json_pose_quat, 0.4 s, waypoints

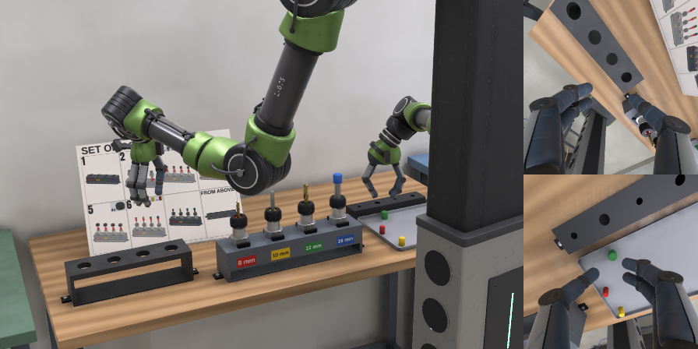R 553 -319 906, -1 0 -100, -47 -88 1, 32, tips 0 -25 145, 12 24 146, -12 24 147. L 561 366 1057, 0 0 -100, 59 -80 1, 51, tips 0 35 146, 12 -33 146, -12 -33 147. Base. Camera -957 954 1690, 81 -47 -35, -51 -86 -3
{"right": {"position": [0.553, -0.319, 0.906], "rotation": [0.002, 0.970, -0.244, -0.005], "gripper": 0.032, "thumb": [0.000, -0.025, 0.145], "index": [0.012, 0.024, 0.146], "middle": [-0.012, 0.024, 0.147]}, "left": {"position": [0.561, 0.366, 1.057], "rotation": [0.002, 0.950, 0.312, 0.002], "gripper": 0.051, "thumb": [0.000, 0.035, 0.146], "index": [0.012, -0.033, 0.146], "middle": [-0.012, -0.033, 0.147]}, "base": [0.000, 0.000, 0.000]}

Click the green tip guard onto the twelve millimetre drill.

{"right": {"position": [0.554, -0.323, 0.873], "rotation": [0.004, 0.972, -0.234, 0.000], "thumb": [0.000, -0.024, 0.145], "index": [0.012, 0.023, 0.146]}, "left": {"position": [0.561, 0.367, 1.057], "gripper": 0.052, "index": [0.012, -0.034, 0.146], "middle": [-0.012, -0.034, 0.147]}}
